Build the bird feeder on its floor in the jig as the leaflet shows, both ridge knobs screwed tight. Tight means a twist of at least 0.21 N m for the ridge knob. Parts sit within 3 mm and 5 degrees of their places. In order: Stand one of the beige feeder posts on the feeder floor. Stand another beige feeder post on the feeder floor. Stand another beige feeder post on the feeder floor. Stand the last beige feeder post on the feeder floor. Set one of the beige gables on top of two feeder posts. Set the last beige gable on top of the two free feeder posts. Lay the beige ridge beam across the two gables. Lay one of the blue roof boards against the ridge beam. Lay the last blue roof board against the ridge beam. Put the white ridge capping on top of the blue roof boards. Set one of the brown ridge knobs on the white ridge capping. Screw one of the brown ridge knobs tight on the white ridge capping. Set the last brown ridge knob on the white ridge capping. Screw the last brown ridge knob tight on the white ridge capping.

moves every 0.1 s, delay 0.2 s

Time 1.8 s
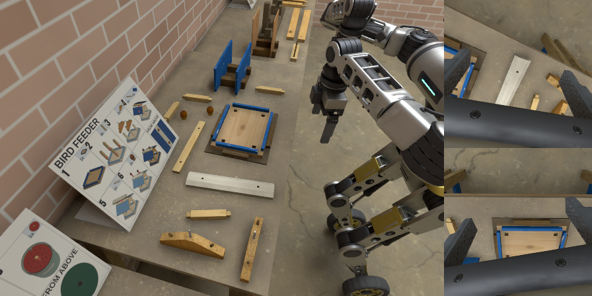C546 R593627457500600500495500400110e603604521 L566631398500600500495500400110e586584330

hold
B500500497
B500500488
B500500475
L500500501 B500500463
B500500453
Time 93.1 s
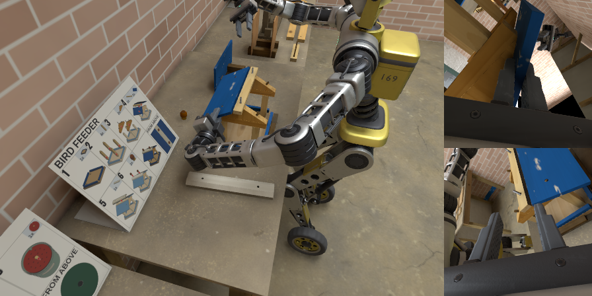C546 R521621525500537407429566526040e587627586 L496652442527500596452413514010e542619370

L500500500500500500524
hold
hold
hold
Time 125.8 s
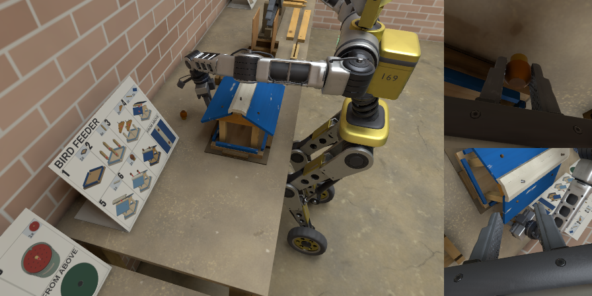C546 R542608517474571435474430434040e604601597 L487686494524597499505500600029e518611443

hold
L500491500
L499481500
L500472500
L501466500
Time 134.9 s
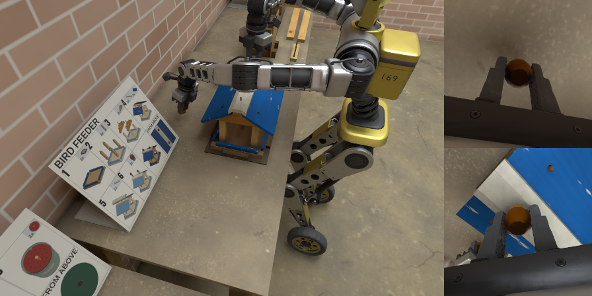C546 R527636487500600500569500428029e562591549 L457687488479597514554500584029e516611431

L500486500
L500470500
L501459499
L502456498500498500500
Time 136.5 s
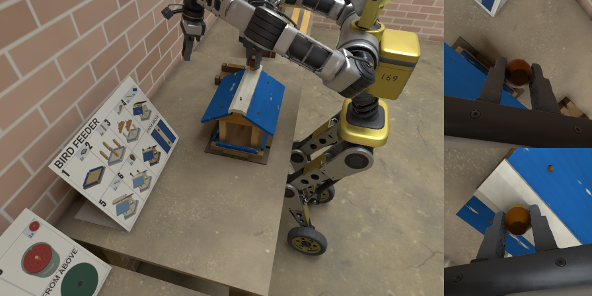C546 R527636487500600500569500428029e562591549 L469619477476597494470499595029e525574425

L537476470500472499500
L539483468500473499500
L541492467500473499500
L542499467500474499500
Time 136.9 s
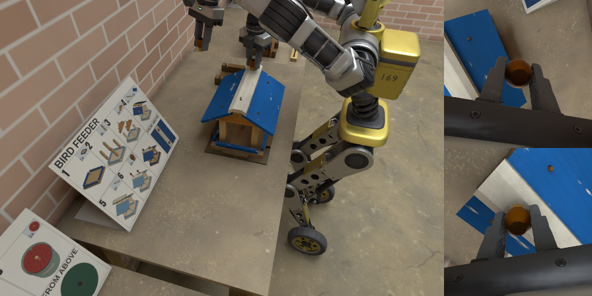C546 R527636487500600500569500428029e562591549 L484606465481597485433499574029e532564415

L541508468500476499500
L539517469500478498500e516502466
L534526472500482498500
L528532477500487499500
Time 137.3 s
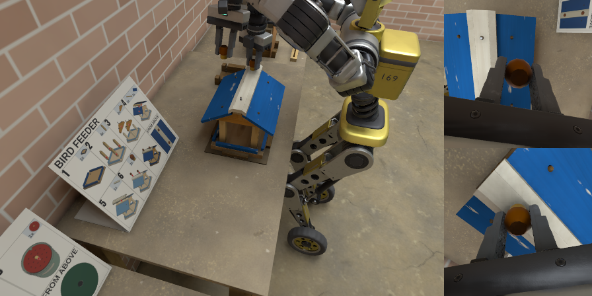C546 R527636487500600500569500428029e562591549 L502607451489597479410499543029e540561400

L519535484
L512535491500498499500
L506531496e491518491
L502527498e490516495
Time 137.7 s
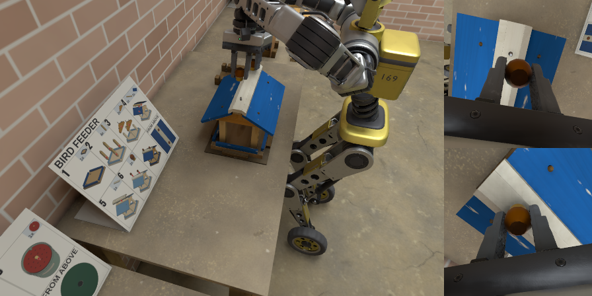C546 R527636487500600500569500428029e562591549 L512619442493597478404499528029e544565388

L501522499e494510498
L500516500
L500508500
L500502500
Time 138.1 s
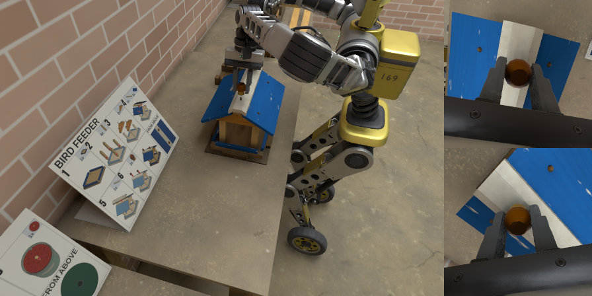C546 R527636487500600500569500428029e562591549 L514632441494597478404500528029e541571385

L500500500
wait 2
L500501501
L500502501
L501504500
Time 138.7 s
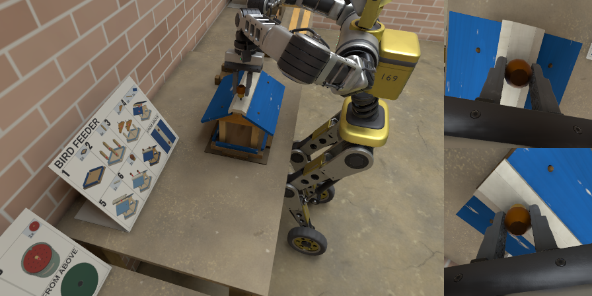C546 R527636487500600500569500428029e562591549 L514634441494597478404500528029e540572385

L501505500
L500505500
L500505500
hold
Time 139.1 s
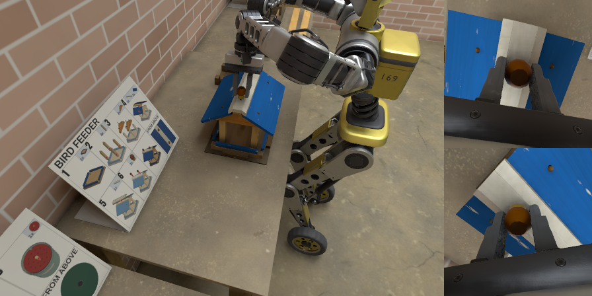C546 R527636487500600500569500428029e562591549 L514635441494597478404500528029e540573385

hold
hold
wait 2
L500499500499501500519
hold
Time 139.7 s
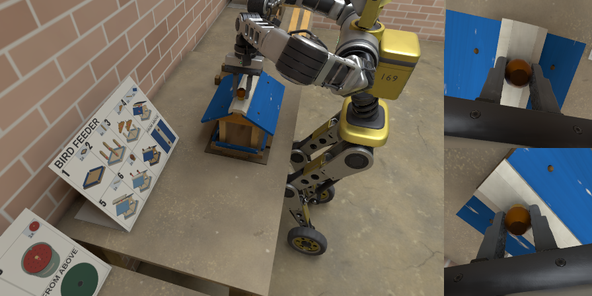C546 R527636487500600500569500428029e562591549 L514637441493597478404500528029e539573385

L500500500500500500500
hold
L500500500502505498500
L500500501504514496500
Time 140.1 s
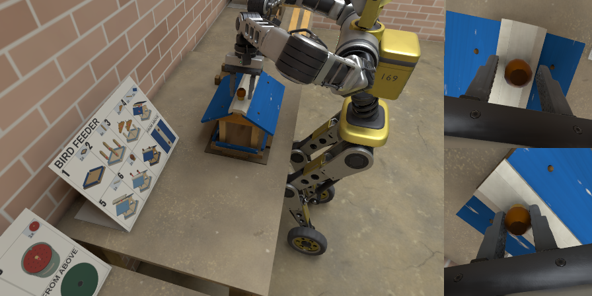C546 R527636487500600500569500428029e562591549 L514636441493597477404500528048e539573385

L500500501505524494500e499518487
L500500500504531493500
L500501500503534493500
L500500501503535494500
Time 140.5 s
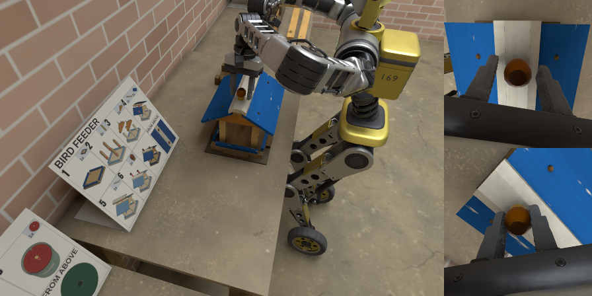C546 R527636487500600500569500428029e562591549 L514636441495599484415504553048e539577382

L500500501502535495500
L500500500502536496500
L500500500502536496500
L500500500502536496500e501504497
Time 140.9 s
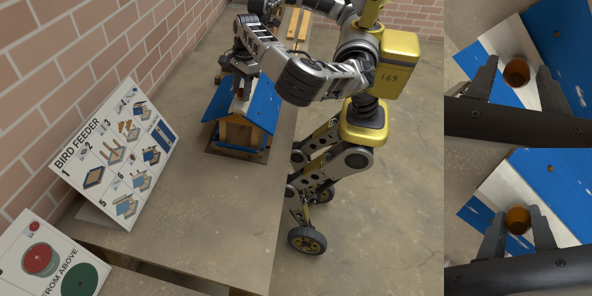C546 R527636487500600500569500428029e562591549 L514636442497599490455507589048e539582379

L500500501501537497500
L500500501501537497500
L500500500502536497500
L500500500502536498500e502504496
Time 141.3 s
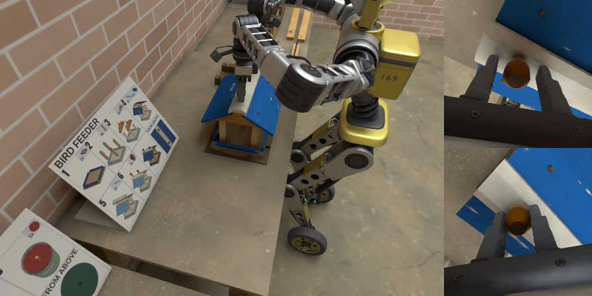C546 R527636487500600500569500428029e562591549 L514636442498600494510506599048e539584377

L500500500502537498500
L500500501501537498500
L500500500501535499500
L501500500502532499500
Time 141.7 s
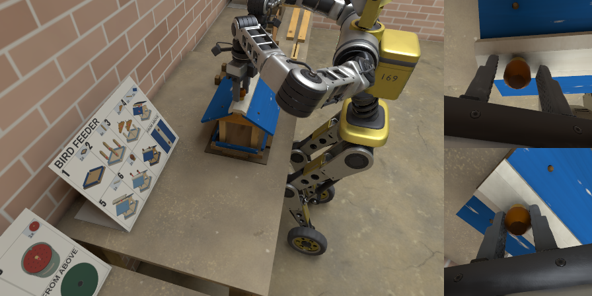C546 R527636487500600500569500428029e562591549 L514636442499600498561502579048e540587376

L501500500501524499460
L500500500500511500460e501498500
L500500500500502500467
hold
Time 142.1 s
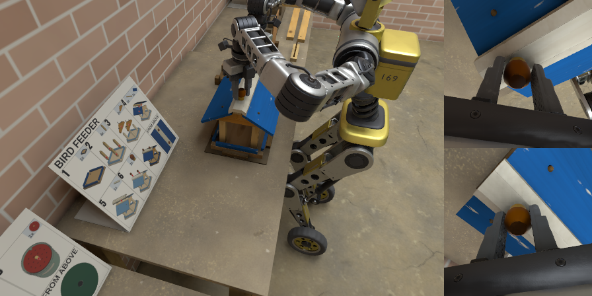C546 R527636487500600500569500428029e562591549 L514636442500600499588501548029e540589375

hold
hold
R500500500500521500500 L500500500500522500500
R500500500500543500500 L500501500500543500500
R500500500500550500500 L500501500500550500500e499502500
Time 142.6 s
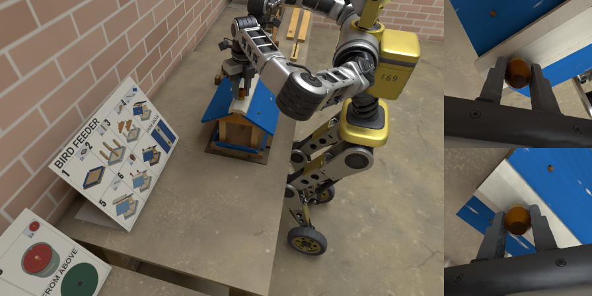C546 R527636487500600500569500428029e562591549 L514636442500600499588500548029e540588375

R500500500500551500500 L500500500500551500500
R500500500500551500500 L499500500500551500500
R500500500500551500500 L499500500500550499500
R500500500500551500500e503490500 L500500500500550500500e501501500
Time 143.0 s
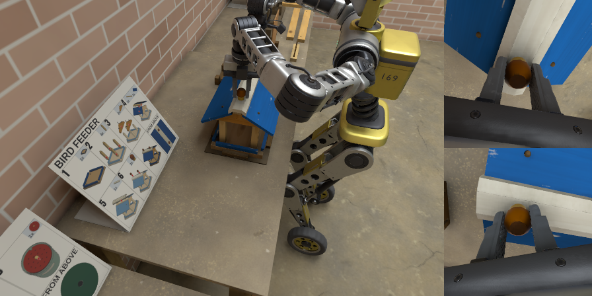C546 R527636487500600500505500400029e563589549 L514636442500600500598500478029e539589375

R500500500500551500500 L500501500500551500500
R500500500500550500500 L500501500500551499500
R500500500500550500500 L499501500500551499500
R500500500500551500500 L500501500499551500500e499501501
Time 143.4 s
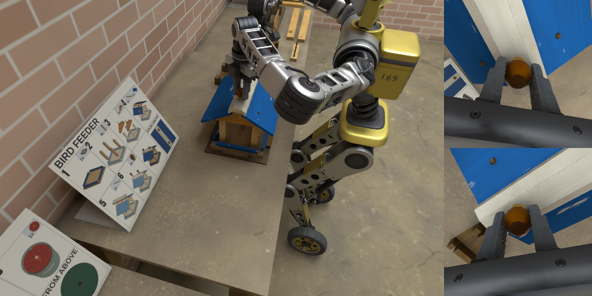C546 R527636487500600500434500425029e564585549 L514636442499600500555500416029e539591375

R500500500500551500500 L500501500499551500500
R500500500500551500500 L500501500499551499500
R500500500500551500500e504488498 L500501500500551499500
R500500500500551500500 L500501500500551500500
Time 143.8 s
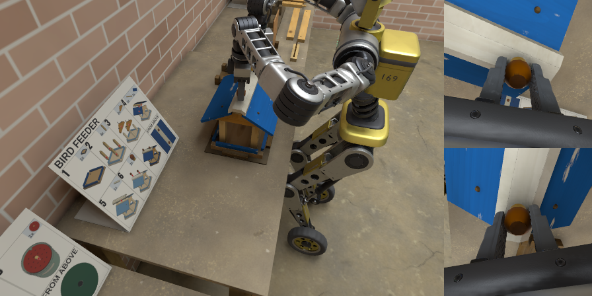C546 R527636487500600500400500493029e565582548 L514636442499600500480499402029e539592375

R500500500500547500514 L500501500500547500515
R500500500500529500511 L500501500499529500511
R500500500500510500500 L500500500499510500500
hold
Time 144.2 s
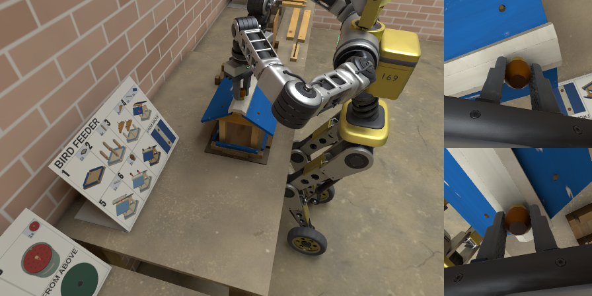C546 R527636487500600500422500563030e567577547 L514636442500600500419500442040e538594375

R500500500500496500500 L500500500500496500500e502496499
R500500500500477500500 L500500500500477500500e502495500
R500500500500457500500 L500500501500457500500
R499500500500449500500e497508503 L499500501501449500500
